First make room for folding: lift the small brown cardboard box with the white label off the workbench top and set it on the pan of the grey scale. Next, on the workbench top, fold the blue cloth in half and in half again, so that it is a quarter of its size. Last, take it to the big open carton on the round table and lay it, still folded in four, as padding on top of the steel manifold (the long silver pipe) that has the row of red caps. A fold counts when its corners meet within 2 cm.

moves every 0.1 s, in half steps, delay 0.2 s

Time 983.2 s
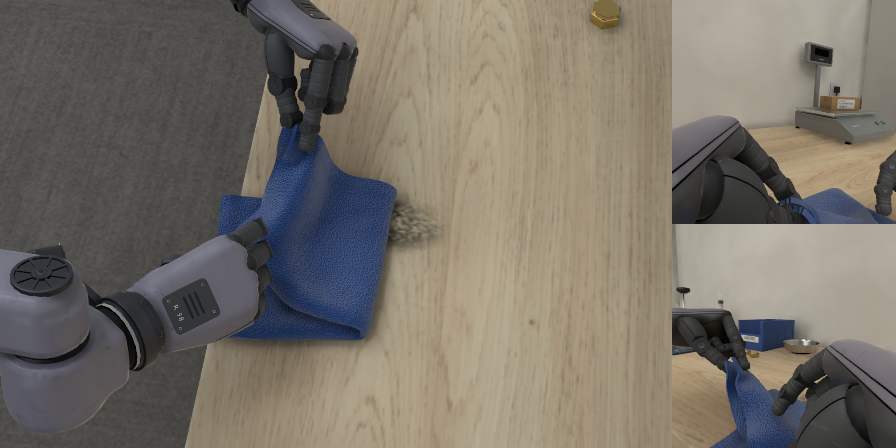C557 R472713383517569571589459519017t515524624i523570625m505544575r489540566l473537559e368667358 L488707410497566425415537536000t513461626i521446627m505455563r488457555l472460551e392665465

R511522499t500503499i500497499l500501500
R507522501t500498501i500502501m500500501r500500501l500500501
R503518503
R501514501
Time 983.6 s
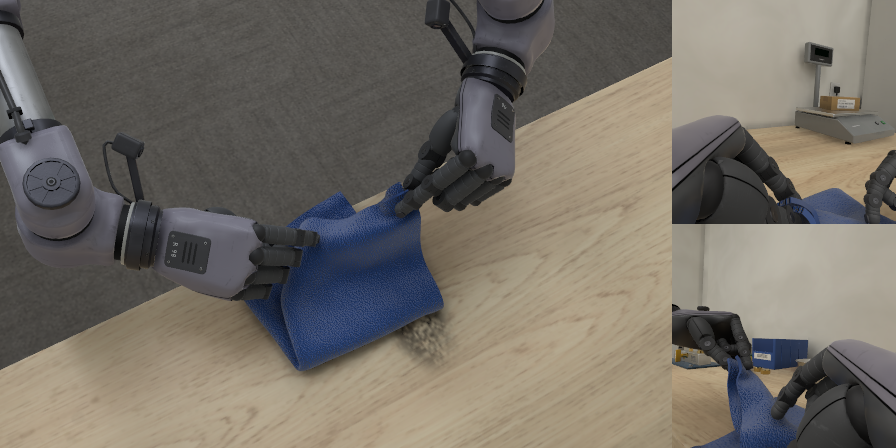C560 R497671344571563531568448449012t515527624i522566625m505544573r489540566l473538559e414615402 L526661350438566457477537590000t513461626i521446627m505455563r488457555l472460551e512619460

R502508500t500499500
R502504498
hold
hold
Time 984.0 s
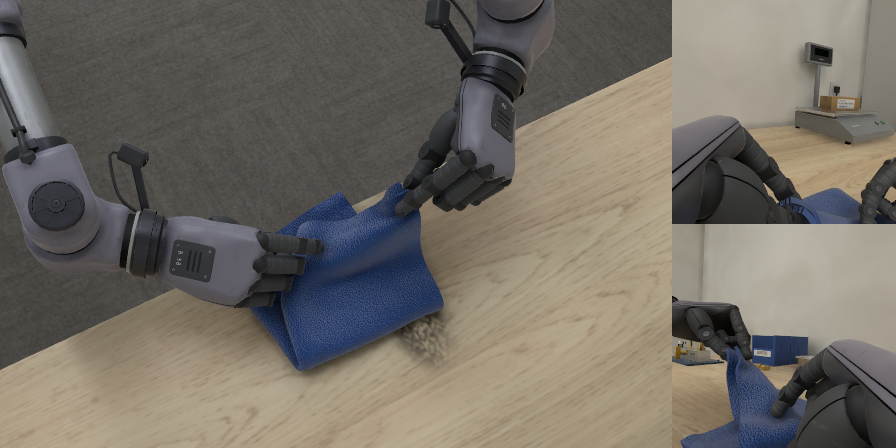C560 R498674343571563531568448448015t515526625i522568626m505544574r489540566l473537560e416613398 L526661350438566457477537590000t513461626i521446627m505455563r488457555l472460551e512619460

hold
R502504502505500513500t500504500i500495500
R506504501509502527500t500506500i500494500
R508502499510504533500i500494500
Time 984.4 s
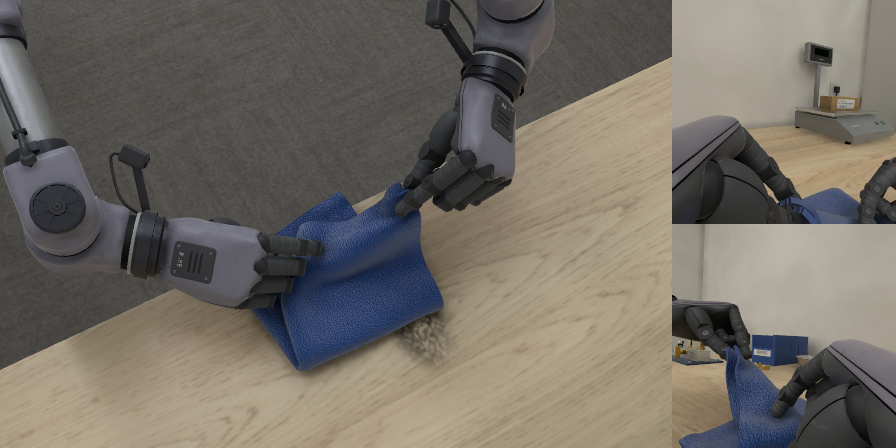C560 R498674343571563531568448448015t515525625i522568626m505544574r489540566l473537560e416613398 L526661350438566457477537590000t513461626i521446627m505455563r488457555l472460551e512619460

R507502497508504531500t500505500i500493500
R504502497506504521500t500505500i500493500
R500500500502502510500t500505500i500493500
R498502502t499505500i499492499
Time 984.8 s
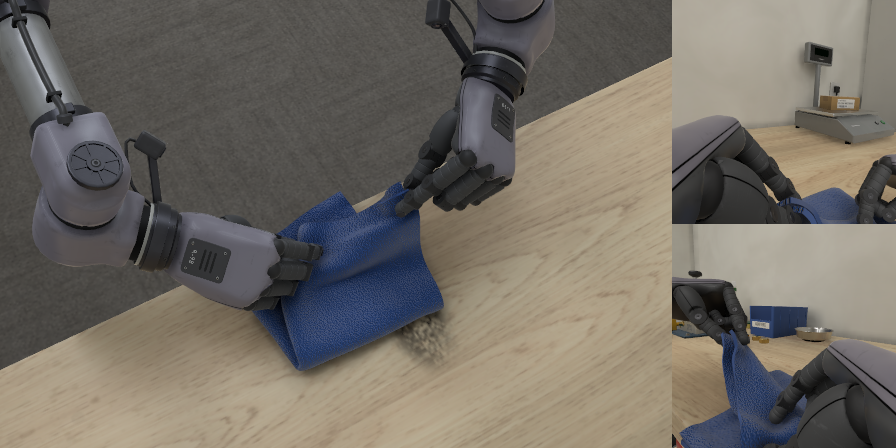C560 R499676343558574534576466444006t515531625i522562626m505544574r489540566l473537560e419615404 L526661350438566457477537590000t513461626i521446627m505455563r488457555l472460551e512619460

Rt499505500i499492499
R501502504t500505500i499493499
Rt500506499i499493498
R499500504t501508499
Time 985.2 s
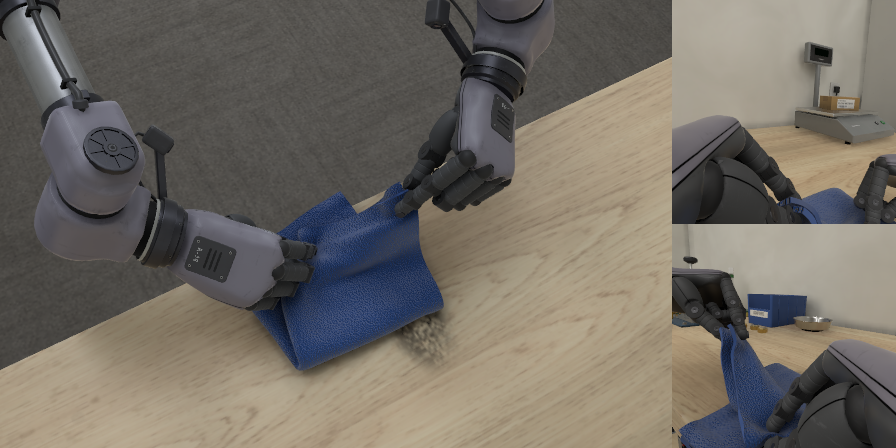C560 R499676343555576535577470443000t515536625i521554626m505544574r489540566l473537560e420615405 L526661350438566457477537590000t513461626i521446627m505455563r488457555l472460551e512619460

R498500502t501506499i500496499
Rt501509497i499492497m500500499r500500499l500500499
Rt502513496i499486495m500500497r500500497l500500497
Rt502515495i499484494
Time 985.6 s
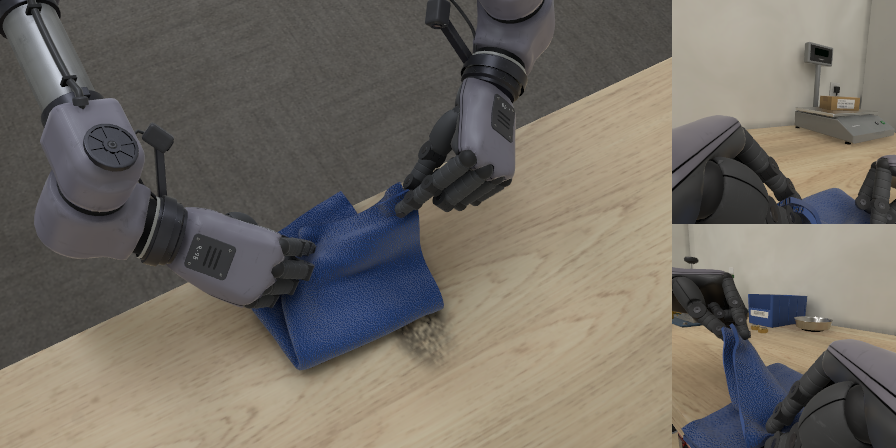C560 R498676344555576535577470443000t514538626i521554627m505544574r489540566l473537560e420616406 L526661350438566457477537590000t513461626i521446627m505455563r488457555l472460551e512619460

Rm500500497r500500497l500500497
Rm500500497r500500497l500500498
Ri499485494m500500497l500500498
Rt503516495m500500497r500500497l500500498 L500498500
R496492499500504498500m500500497l500500498 L495496497
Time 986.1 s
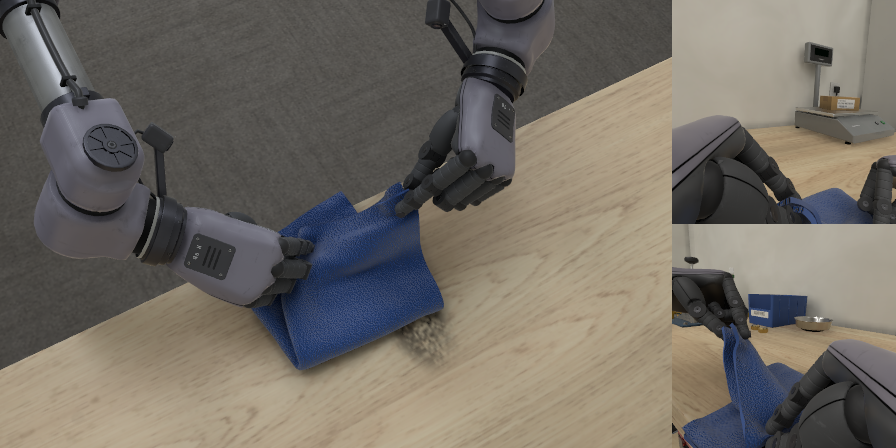C560 R498676344555576535577470443000t514538625i521552626m505544570r489540562l473538556e420616406 L526661350438566457477537590000t513461626i521446627m505455563r488457555l472460551e512619460

R492484500499510494500m500500497r500501497l500501498 L488492492
R482482499499514494500m500500497r500501497l500501498 L481486485
R475484499499514494500m500500497l500501498 L476482480
R473486495499514494500m500501498r500501498 L475480476
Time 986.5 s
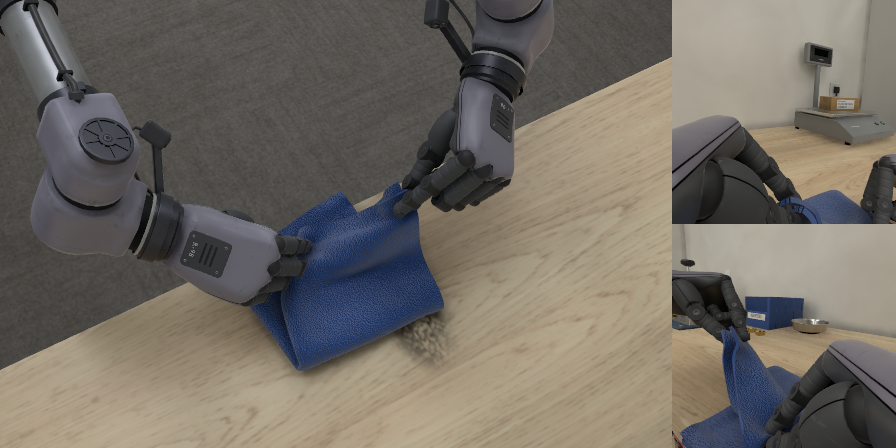C560 R498674344557575533574468441000t513539625i521552626m505544566r489540559l473538554e419617408 L525660349438566457477537590000t513461626i521446627m505455563r488457555l472460551e511619460

R474490493499514494500m500501498l500501499 L475482474
R474494493499514494500r500502499 L477484474
R474496491499514494500t503515495l500501499 L475488476
R474496493499514494500l500501499 L478492478
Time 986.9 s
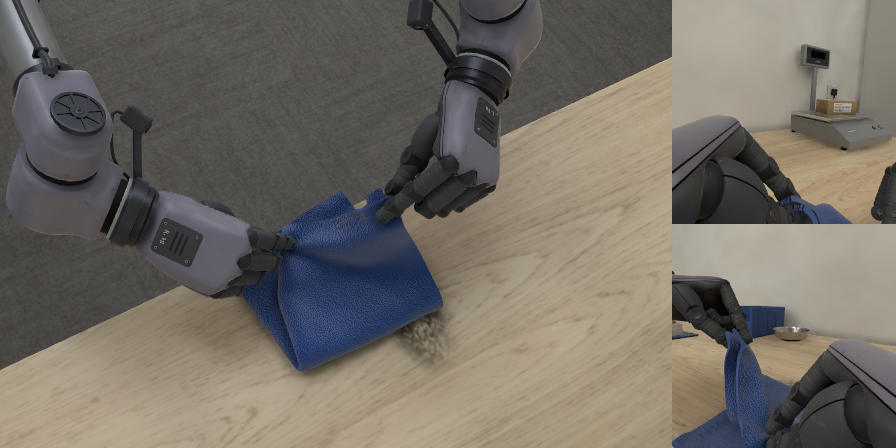C560 R493671343563573526567465434000t513539625i521551626m505545563r488542556l473539552e413621415 L520657345438566457477537590000t513461626i521446627m505455563r488457555l472460551e507618456

R476498492499512494500 L478494480
R478502494499514494500 L483498483
R482502493499514494500 L485500486
L493502493
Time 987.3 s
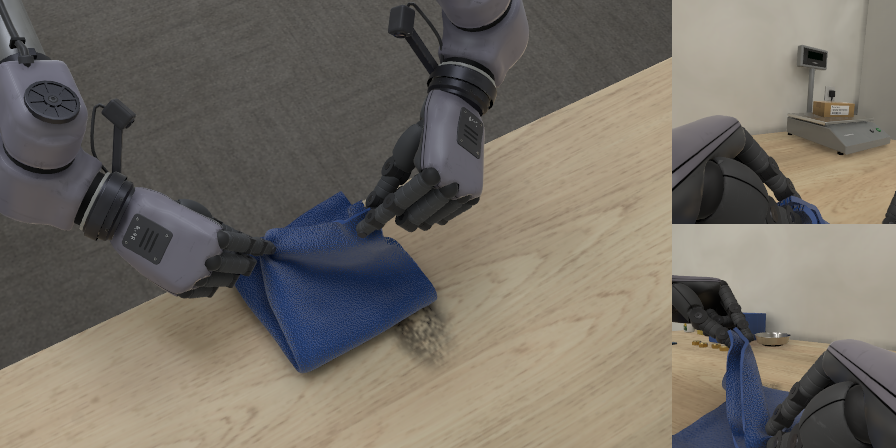C560 R488670341568571519559462429000t513539625i521551626m505545563r488543556l472540551e408623418 L515655340438566457477537590000t513461626i521446627m505455563r488457555l472460551e504617453

R498502498
hold
hold
R509480492505498505500 L515492503505498503500
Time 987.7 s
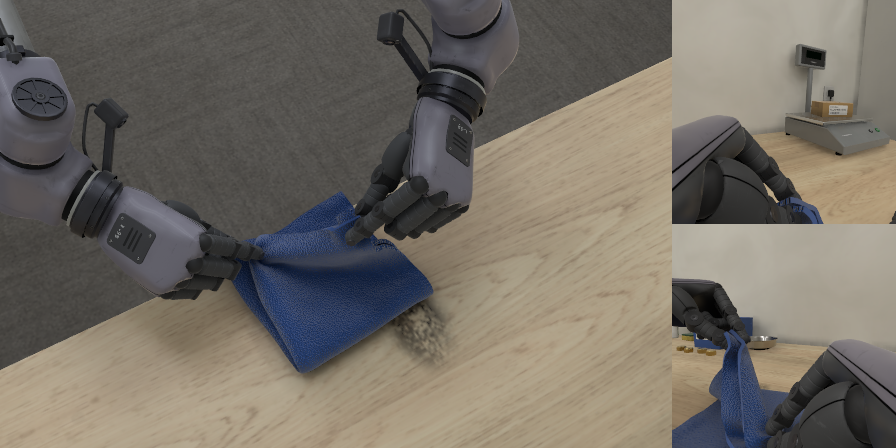C560 R486671340571569514554461425000t513539625i521551626m505545563r488543556l472540550e406624420 L513655339438566457477537590000t513461626i521446627m505455563r488457555l472460551e502616451

R517460483510498508500 L529484505511498504500
R525446471512496512500 L539476503513498502500
R526450467514496512500 L536476499513498502500
R528450464514496512500 L534476498513496502500
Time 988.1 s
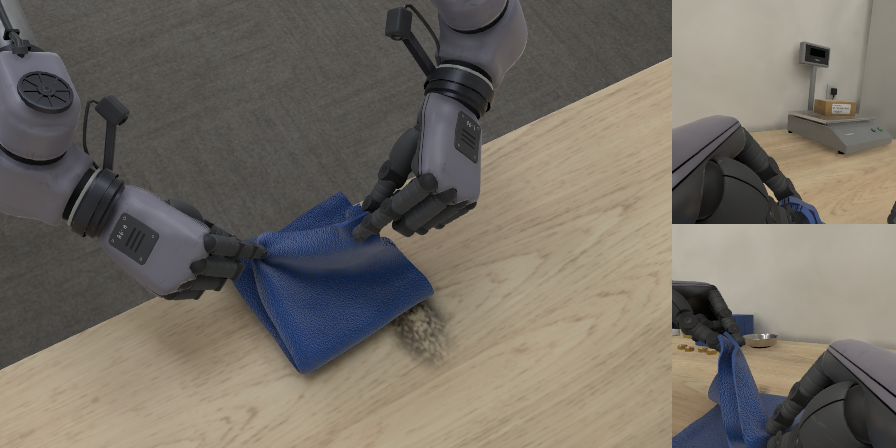C560 R487667338569570517555464425000t513539625i521551626m505545563r488543556l472540550e409623419 L516654339438566459476534591000t513461626i521446627m505455563r488457555l472460551e504616451

R533452461512496512500 L538476495513496502500
R535456461512494512500 L533480494513498502500
R533462461514494512500 L529484493513498502500
R530470466514496512500 L522488490513498502500
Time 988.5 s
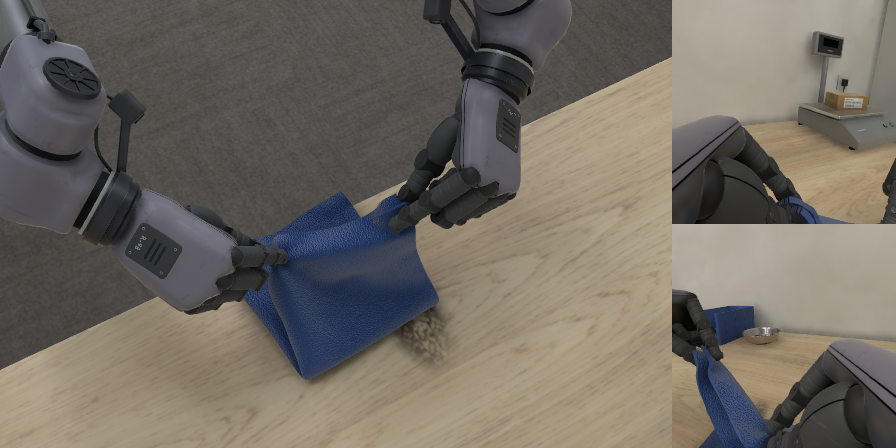C560 R493657332563573526560477423000t513539625i521551626m505545563r488543556l472540550e416619411 L523649339438569463474526593000t513461626i521447627m505455563r488457555l472460551e508615449

R525478473512496512500 L517492491513496502500
R515488485 L509498494
L504498497504500499500
hold
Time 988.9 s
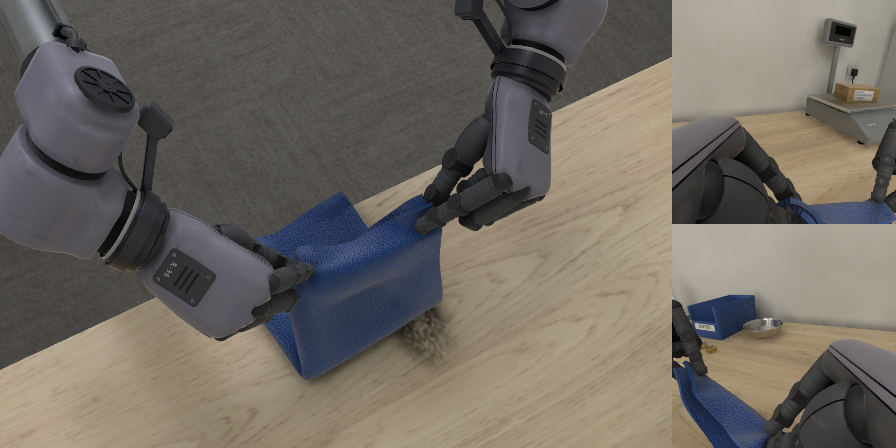C560 R499651325556575536564489424000t512539625i521551626m505545563r488543556l472540550e424612400 L528646338437571468472517594000t512461626i521447626m505455563r488457555l472460551e511612445

R500500500
hold
hold
hold
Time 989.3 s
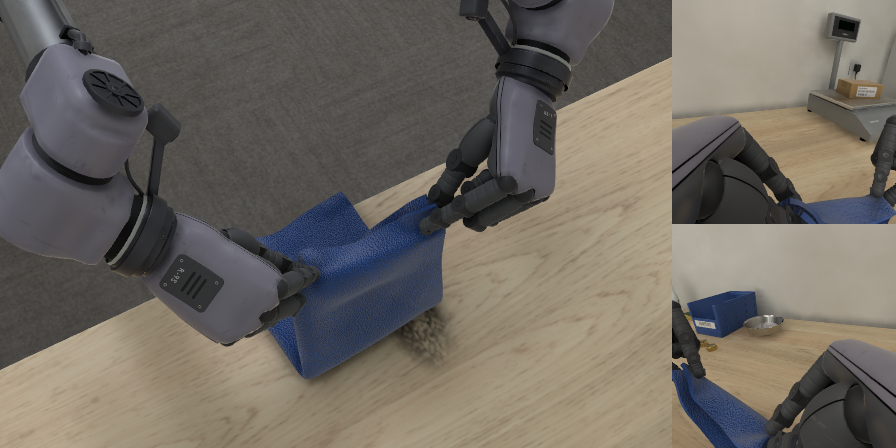C560 R499650324555575537564490424000t512539625i521551626m505545563r488543556l472540550e425610398 L529646337437572470472515595000t512461626i521447626m505455563r488457555l472460551e511611444

hold
hold
R493508503497500494500 L491508506494498499500
R485514507492500491500 L482516512489498496500
R474522513490500488500 L471526522485498497500
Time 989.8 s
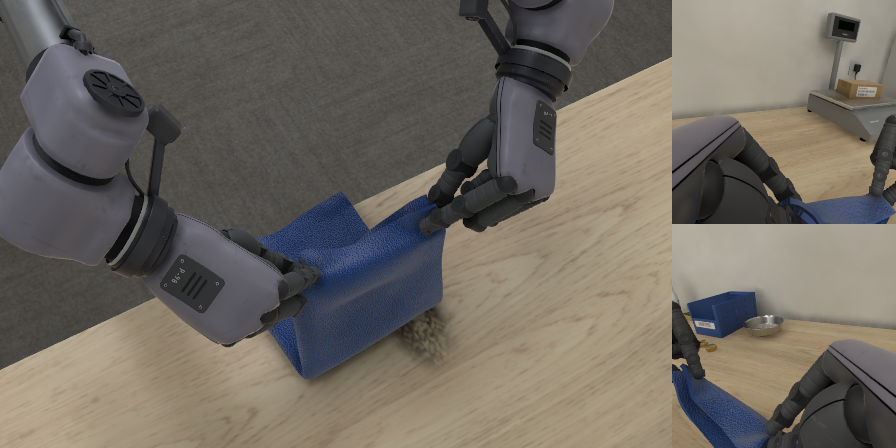C560 R499650324555575536564490424000t512539625i521551626m505545563r488543556l472540550e425610398 L529646337437572469472516595000t512461626i521447626m505455563r488457555l472460551e511611444

R472524515487500486500 L470524522485498497500
R468528516487500486500 L471526522485498495500
R469532518487500486500 L471526520485500495500
R469532520487500486500 L473530521485500497500
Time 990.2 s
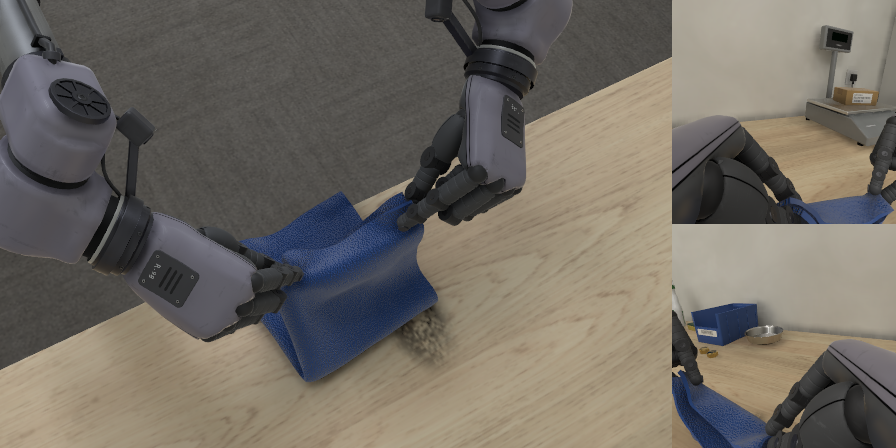C560 R495655326561573531563479425000t513539625i521551626m505545563r488543556l472540550e419614402 L524651341440570461471526592000t512461626i521447627m505455563r488457555l472460551e506616451

R473532517489500486500 L475530521487498496500
R475532517489500486500 L476532523487498496500
R474532515490500488500 L475532521485498497500
R481530516488500488500 L479532520485498497500
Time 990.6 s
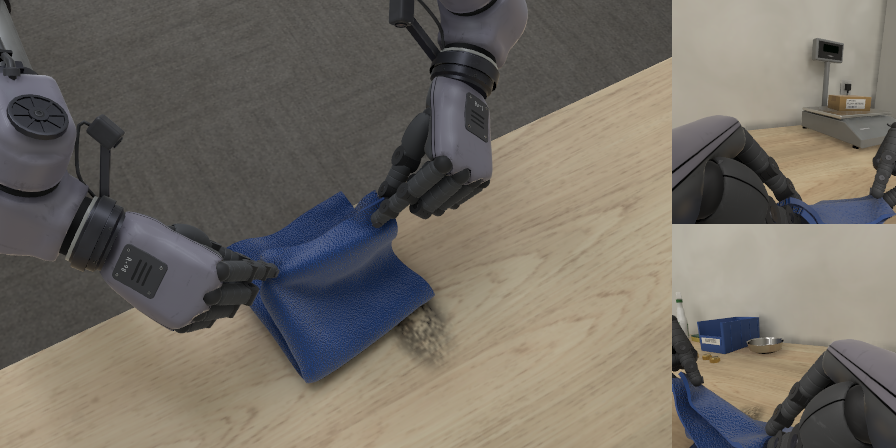C560 R489661330568569525560466428000t513539625i521551626m505545563r488543556l472540550e411619407 L518657345443568454471536589000t513461626i521446627m505455563r488457555l472460551e501619457

R483530515488502488500 L483530517487498496500
R490518510492500491500 L490518512491500498500
R496506503
R502498498500500498500
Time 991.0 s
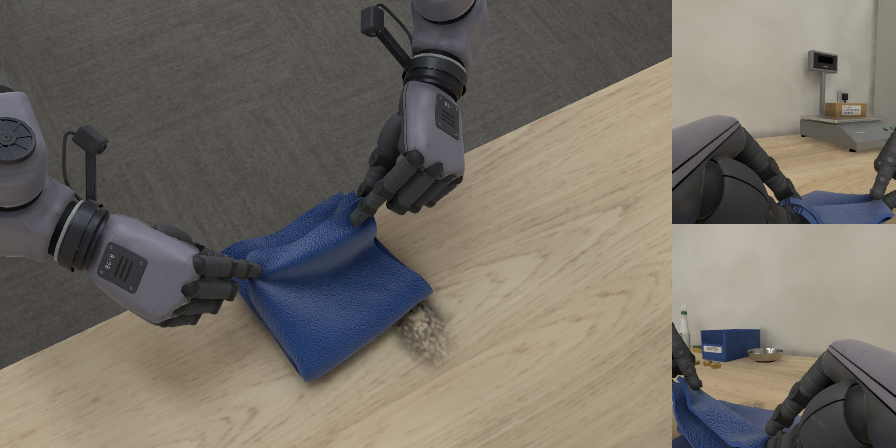C560 R485667333574565518557455431000t513539625i521551626m505545563r488543556l472540550e405620409 L514663349445565447471545585000t513461626i521446627m505455563r488457555l472460551e499622463

hold
hold
hold
hold
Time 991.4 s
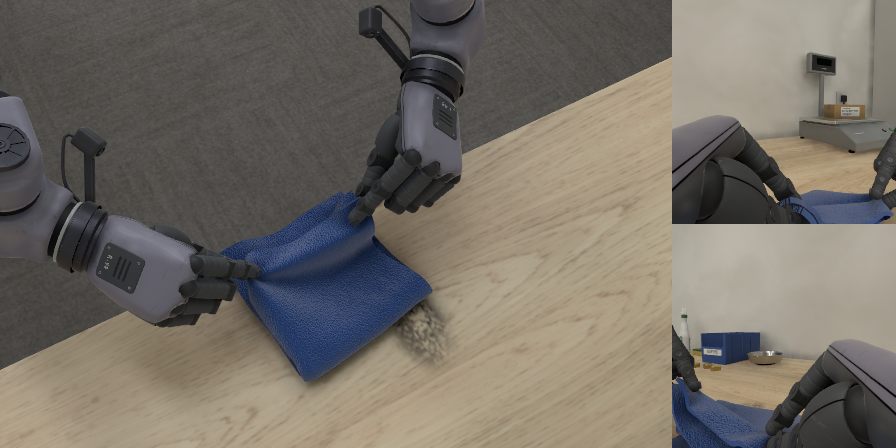C560 R485667333574564518556454431000t513539625i521551626m505545563r488543556l472540550e405620409 L514663349445564447471545584000t513461626i521446627m505455563r488457555l472460551e499622464

hold
L500500498
hold
hold
hold
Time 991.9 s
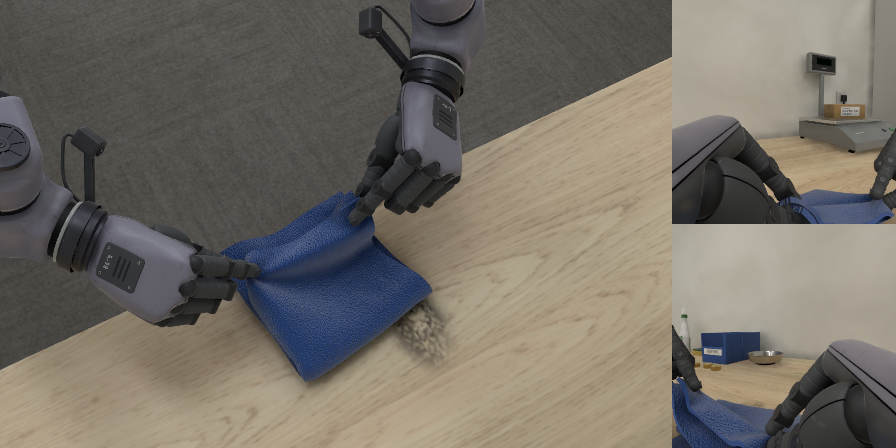C560 R485667333574564518556454431000t513539625i521551626m505545563r488543556l472540550e405620409 L514663349445564447471545584000t513461626i521446627m505455563r488457555l472460551e499622464

R494500501 L494502503
R491500504 L491504506
R487502505 L487504508
R489502504 L488504510
R489500504 L487504508
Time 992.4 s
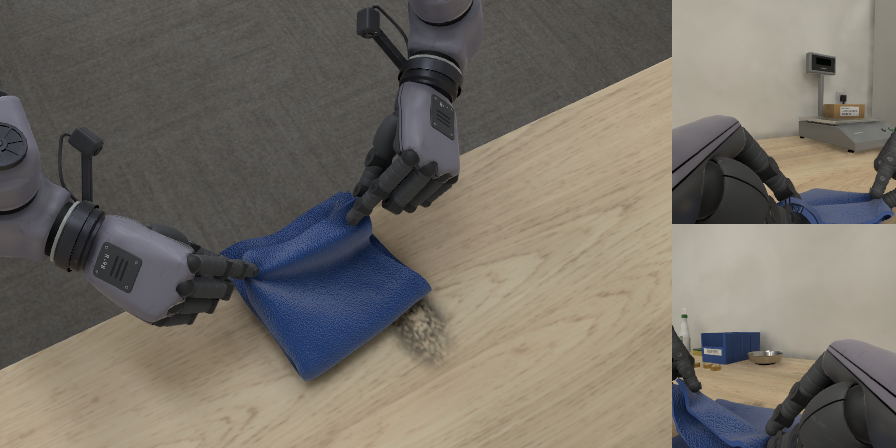C560 R484667333574564518556455431000t513539625i521551626m505545563r488543556l472540550e404621409 L513663349445564447471545584000t513461626i521446627m505455563r488457555l472460551e498622464

R489500504 L487506508
R491500504
R496500501
L500500500
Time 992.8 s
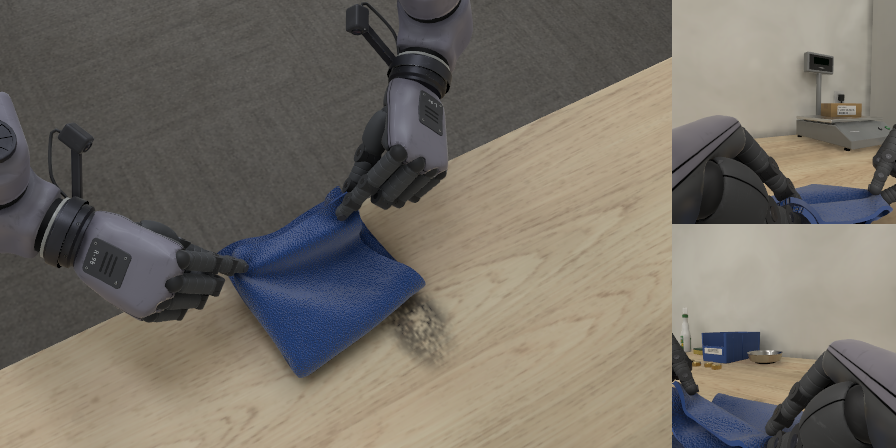C560 R482667334574565518556455431000t513539625i521551626m505545563r488543556l472540550e402621411 L511664351445564447471545584000t513461626i521446627m505455563r488457555l472460551e496623466

hold
hold
hold
R496498501 L494498503
R492494501 L491496504
